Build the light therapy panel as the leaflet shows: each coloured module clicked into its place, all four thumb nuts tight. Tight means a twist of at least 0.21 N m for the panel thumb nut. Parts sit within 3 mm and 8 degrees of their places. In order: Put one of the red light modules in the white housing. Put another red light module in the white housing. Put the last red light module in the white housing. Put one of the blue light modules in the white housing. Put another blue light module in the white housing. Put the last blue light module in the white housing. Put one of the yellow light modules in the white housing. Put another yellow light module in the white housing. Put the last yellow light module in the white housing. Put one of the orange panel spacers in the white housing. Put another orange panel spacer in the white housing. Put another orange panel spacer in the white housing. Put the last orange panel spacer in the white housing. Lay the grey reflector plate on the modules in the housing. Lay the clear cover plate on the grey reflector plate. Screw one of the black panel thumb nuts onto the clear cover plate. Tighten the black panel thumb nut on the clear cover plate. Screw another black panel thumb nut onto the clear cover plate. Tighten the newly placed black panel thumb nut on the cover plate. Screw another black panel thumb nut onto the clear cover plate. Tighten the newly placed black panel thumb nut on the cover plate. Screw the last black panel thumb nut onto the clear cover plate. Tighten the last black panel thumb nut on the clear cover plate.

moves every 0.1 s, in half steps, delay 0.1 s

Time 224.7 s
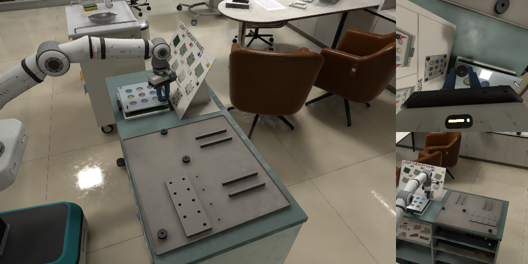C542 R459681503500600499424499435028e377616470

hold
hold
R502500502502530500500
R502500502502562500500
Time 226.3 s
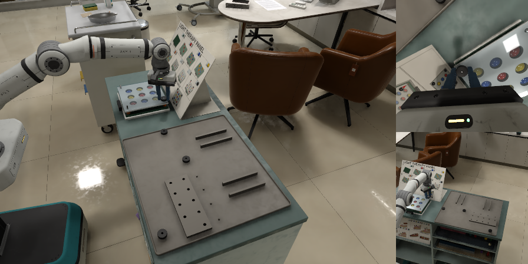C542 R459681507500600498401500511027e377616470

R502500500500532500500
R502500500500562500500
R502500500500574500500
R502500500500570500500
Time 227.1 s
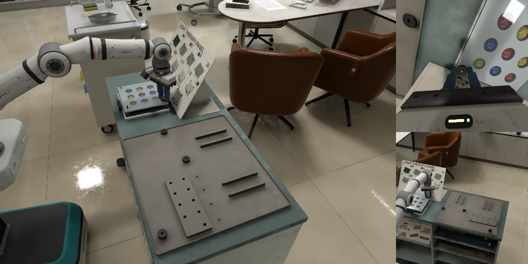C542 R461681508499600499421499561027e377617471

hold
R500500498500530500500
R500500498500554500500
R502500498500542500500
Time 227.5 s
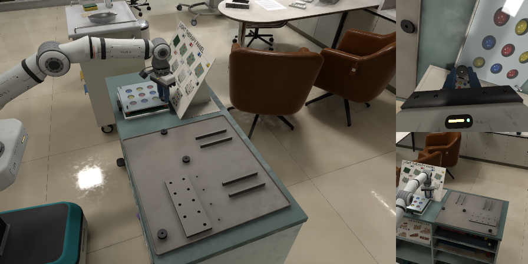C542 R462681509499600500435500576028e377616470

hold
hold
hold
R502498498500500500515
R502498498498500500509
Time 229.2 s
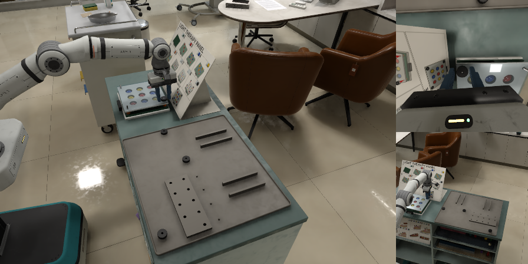C542 R459681504501600499415500447036e377616470

R502500500500396500500
R502500500500396500500
R500498500500396500500
R498498500500396500500
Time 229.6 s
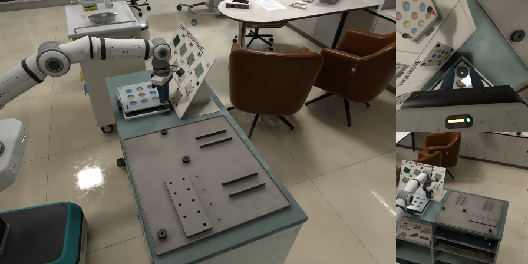C542 R461681501502600499478500403036e377616470

R498500500500396500500
R498500500500396500500
R500500500500396500500
R500500500500396500500
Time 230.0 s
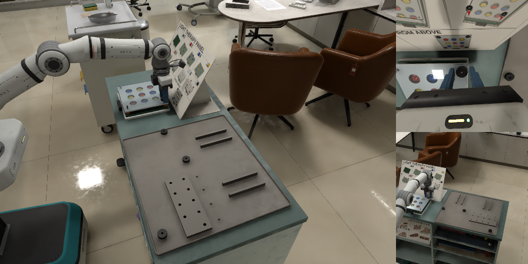C542 R464681500501600501553500415036e377616470

R500500500500418500500
R500498500500460500500
hold
hold
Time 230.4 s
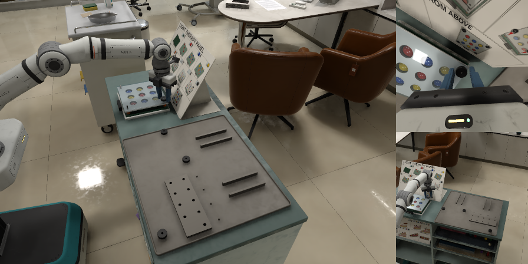C542 R466681501501600501586500449036e377617470

hold
R500500500500500500464
hold
hold
hold
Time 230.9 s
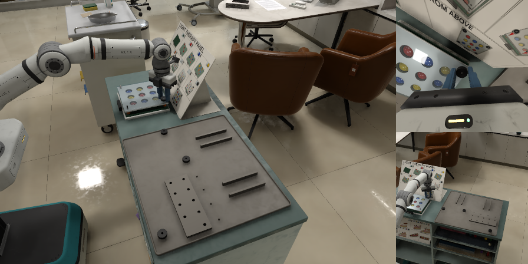C542 R466681502501600501586500449027e377617470

hold
hold
R502498498500518500500
R500498498500548500500
R500498498500570498500
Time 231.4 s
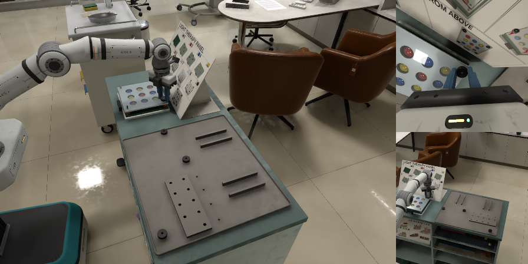C542 R466681502500600501584500445026e377617470

R502498498500576498500
R502498500500558500500
R502500500500528500500
hold
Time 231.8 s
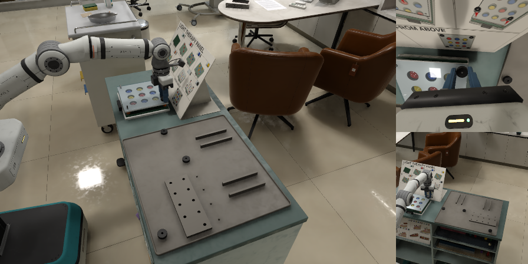C542 R464681501501600501548500412027e377616470

hold
R500500498500530500500
R500500498500562500500
R500500498500574500500
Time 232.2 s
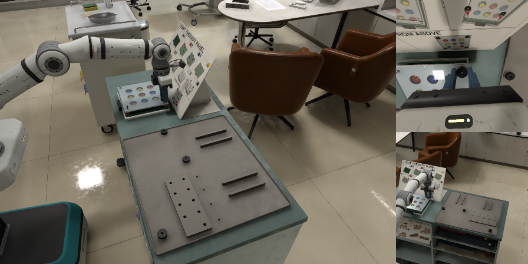C542 R463681501502600501537500407026e377616470

R500500498500570500500
R500500498500544500500
hold
hold
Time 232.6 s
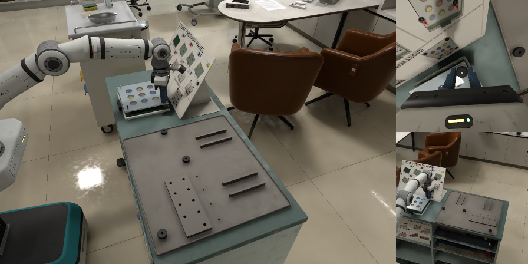C542 R462681501502600500493500400027e377616470

hold
R498498500500532500500
R498500500500564500500
R498498500500574500500
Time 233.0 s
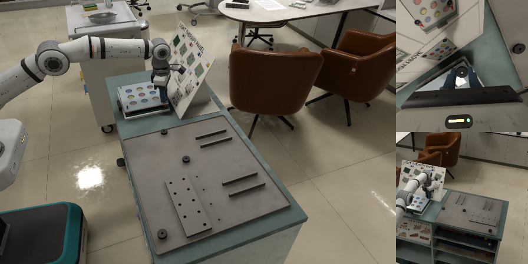C542 R461681501502600500476500403027e377615470

R500498500500568502500
R500498500500544500500
hold
hold
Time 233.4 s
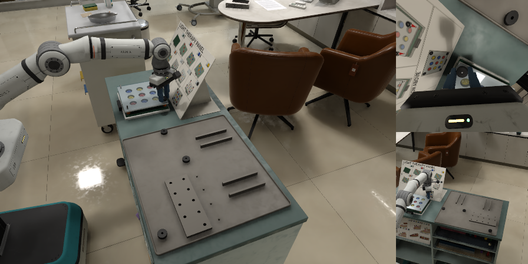C542 R460681502501600499441500419027e377616470

hold
R498498500502528500500
R498498500502552500500
R500498498500540500500
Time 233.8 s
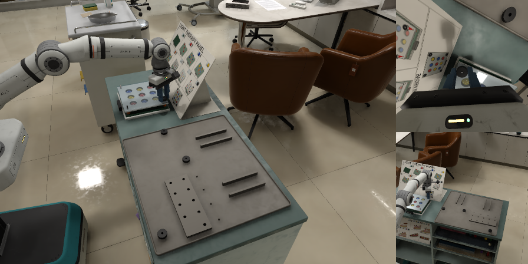C542 R459681502501600499434500425027e376615470

hold
hold
hold
R498500500500534500500
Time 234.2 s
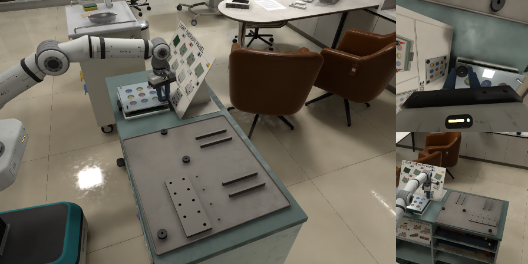C542 R459681503501600499422500437027e377615470

R498500500500562500500
R498500500500546500500
R498500498500516500500
hold
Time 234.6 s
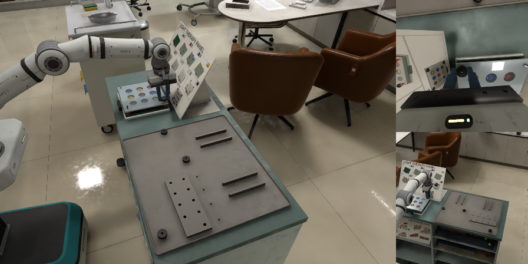C542 R459681504501600499407500463026e376615470

hold
R500500498500536500500
R500500498500568500500
R500500498500552500500
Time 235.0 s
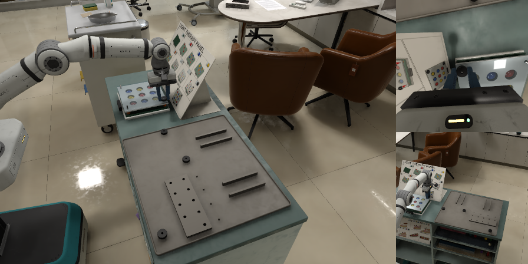C542 R459681505501600499404500473026e376615470

hold
R500500500500504500500
hold
R500500500500506500500
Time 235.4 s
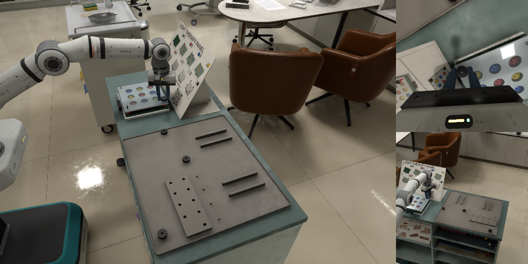C542 R459681505500600498400500495027e377616470

R500500500500532500500
R500500500500554500500
R500500500500542500500
hold
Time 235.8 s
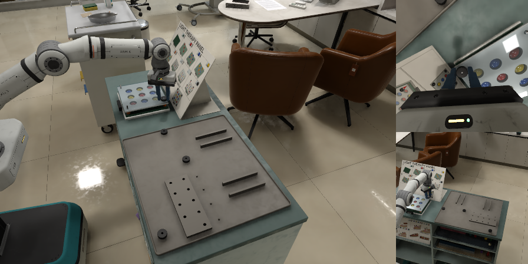C542 R459681506499600498402500520027e377616470

hold
hold
R500500500500530500500
R500500500500562500500
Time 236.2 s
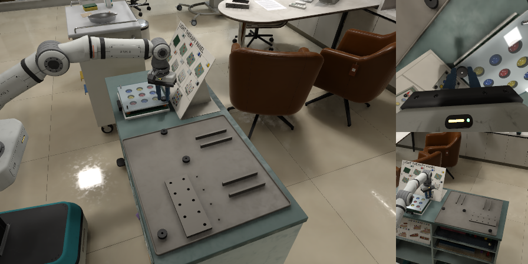C542 R459681506499600498403500523026e377616470

R500500500500574500500
R500500500500570498500
R500500500500544498500
R500500500500516500500
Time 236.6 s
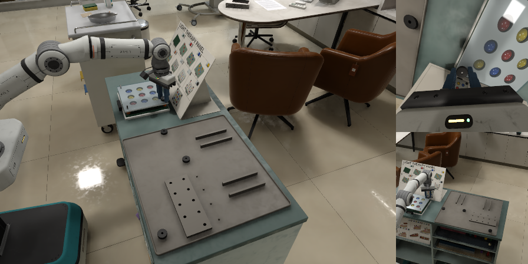C542 R461681508499600499424500566028e377616470

hold
hold
R500500500500502500515
R500500500500502500509
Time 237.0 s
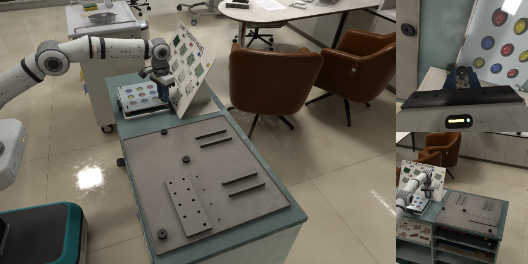C542 R461681508499600499429500571027e377616470

hold
hold
R500500500500492500500
R500500500500456500500
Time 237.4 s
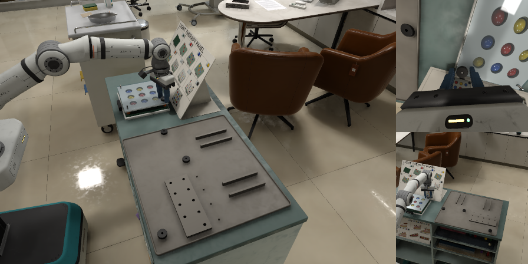C542 R461681508499600499428500569036e377616470

R500500502500424500500
R500498502500444500500
R500498500500480500500
hold
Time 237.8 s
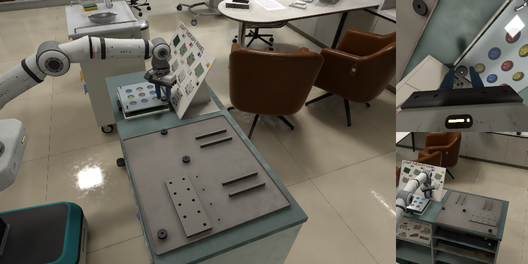C542 R460681507499600498408500539036e377616470

hold
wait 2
R498500500500500500464
hold
hold
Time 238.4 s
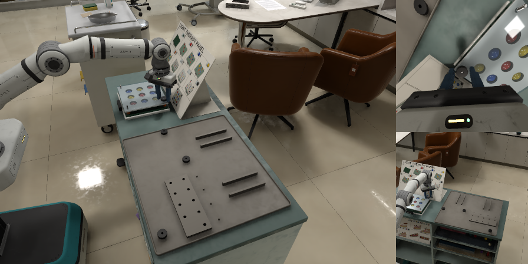C542 R460681507499600499408500539034e377616470

hold
hold
hold
R500500500500514500500
R500498502500542500500
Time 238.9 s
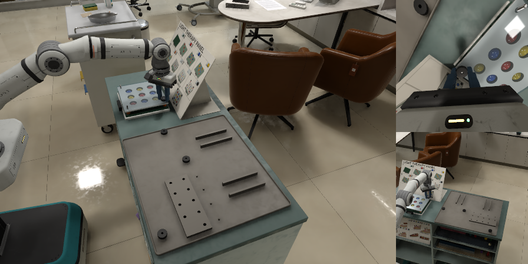C542 R460681507499600499408500539025e377616470

R500498502500548500500
R500498500500528500500
hold
hold
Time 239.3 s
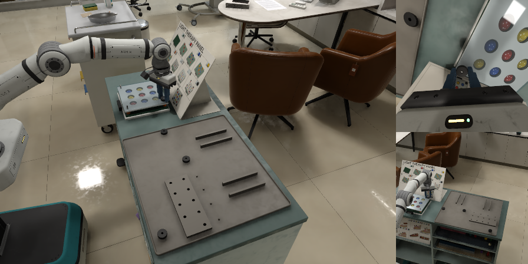C542 R461681508499600499420500560027e377617471

hold
hold
R498498498
R498496498
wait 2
R498496498500502500514
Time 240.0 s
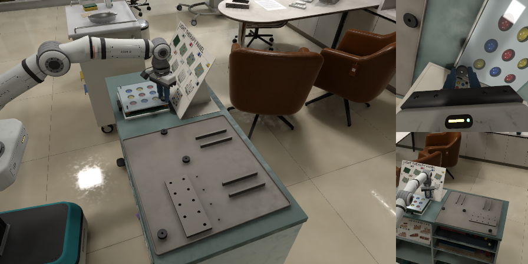C542 R461681508499600499420500560027e377616470

R498496498500502500509
hold
R498500500500500500500
R500500500500476500500
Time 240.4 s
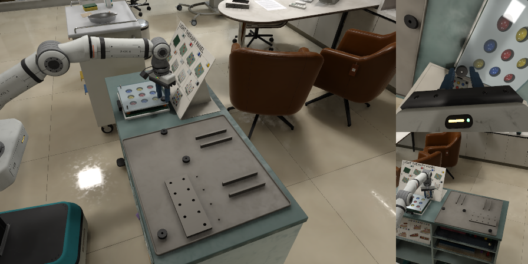C542 R461681508499600499421500561036e377616470

R498500498500434500500
R498500496500406500500
R500500496500398500500
R500498498500396500500
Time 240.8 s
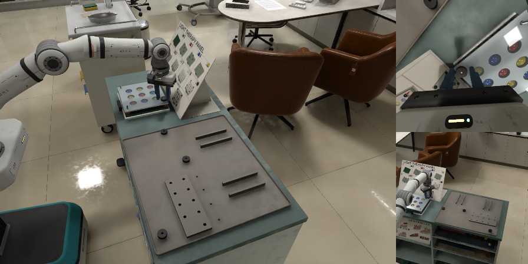C542 R459681506500600498401500514036e376615470

R500500502500396500500
R498498502500396500500
R498498500500396500500
R500498500500396500500
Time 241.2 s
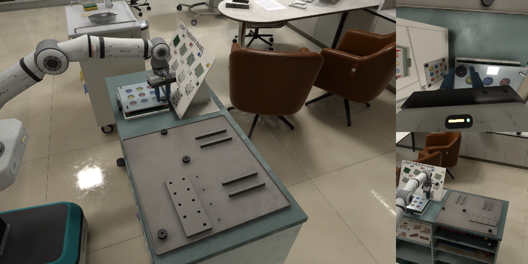C542 R458681503501600499420500440036e376615470

R500500500500396500500
R500500500500396500500
R498500500500396500500
R498500500500396500500
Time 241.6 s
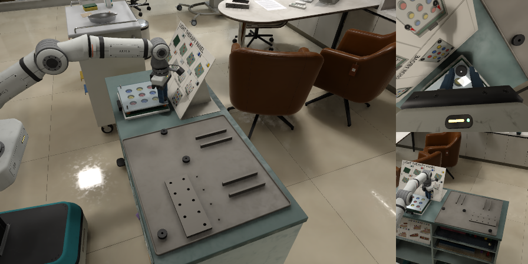C542 R461681501502600500486500401036e376614470

R498498500500396500500
R500498500500420500500
R500500500500460500500
hold
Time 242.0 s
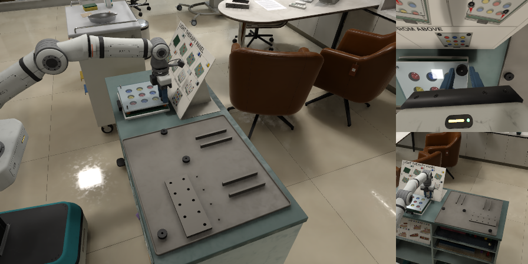C542 R463681500502600501549500413036e376614470

hold
hold
R500498500
R502498500500500500464
hold
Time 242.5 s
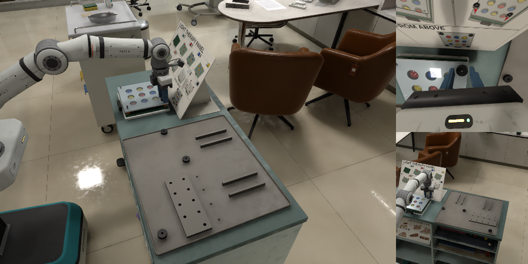C542 R463681500502600501550500414036e376614470

hold
hold
R500500500
hold
R500500500500506500500
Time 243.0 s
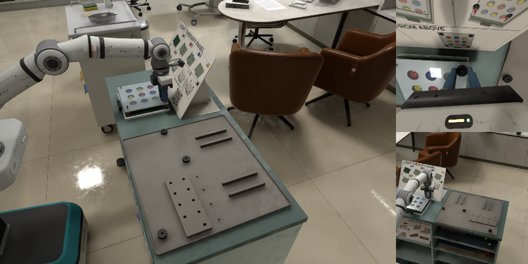C542 R463681500501600501550500414026e376615470

R500500500500532500500
R500500500500558500500
R500500500500572500500
R500500500500570500500
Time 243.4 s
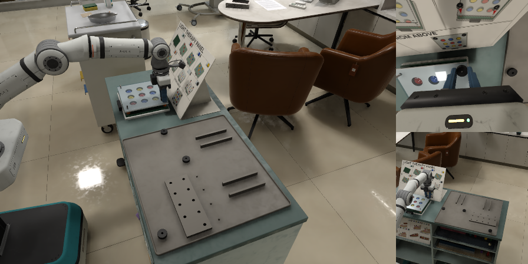C542 R463681500502600501530500405026e376615470

R500500498500544500500
R500500498500518500500
hold
hold
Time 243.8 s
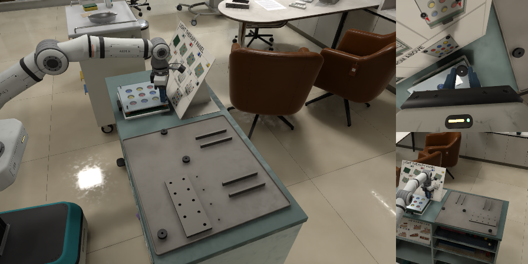C542 R461681501502600500497500400027e376615470

R502500500500534500500
R502500500500564500500
R500500500500548500500
R498500500500518500500
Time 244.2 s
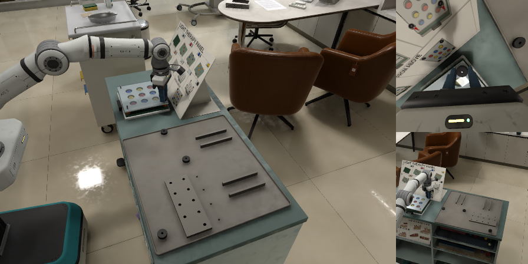C542 R461681501502600500473500404027e376615470

hold
hold
hold
hold
R500500500500530500500
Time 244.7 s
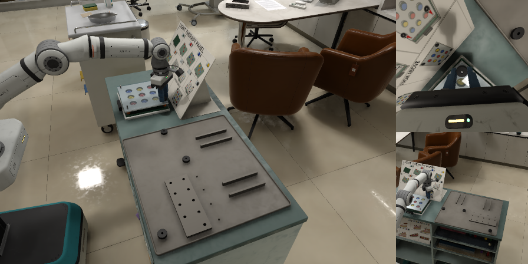C542 R460681501502600499465500406026e376615470

R500498500500560500500
R500498500500574500500
R500498500500572500500
R498500500500544500500
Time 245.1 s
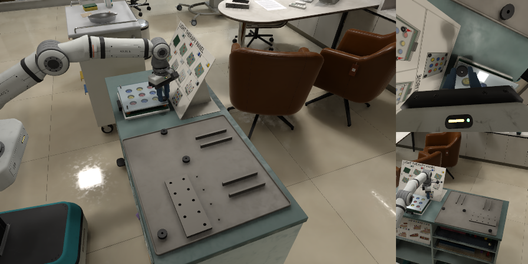C542 R459681503501600498430500428028e376615470

R500500500502516500500
hold
hold
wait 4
R502502500500532500500
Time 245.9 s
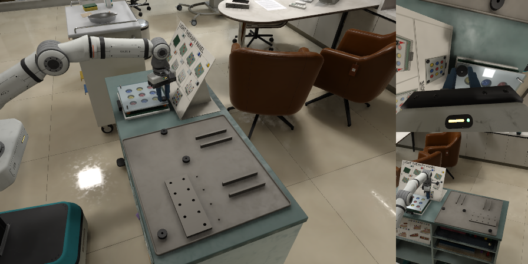C542 R459681503501600499421500438027e377615470

R502502502500562500500
R500502502500574500500
R500502504500570500500
R502502504500544500500
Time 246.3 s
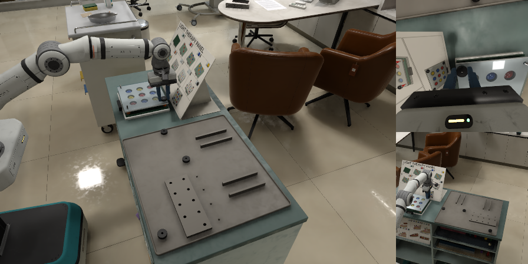C542 R459681505500600499403499476027e377616470

hold
R502500502
R502500502500502498500
hold
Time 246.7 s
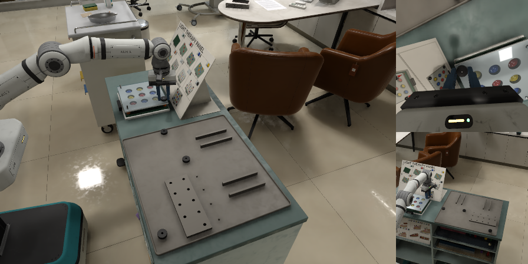C542 R459681506499600498401499488027e377617471

hold
R502500502500502500519
hold
hold
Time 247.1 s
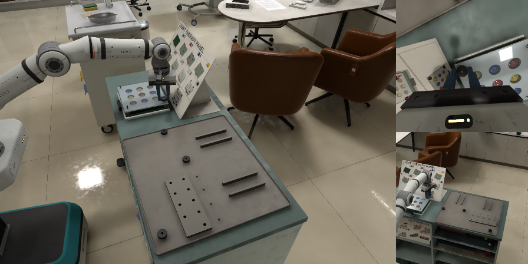C542 R459681506499600498401499489027e377617471

R500500502502500498500
hold
R500498498500500500500
R502496498
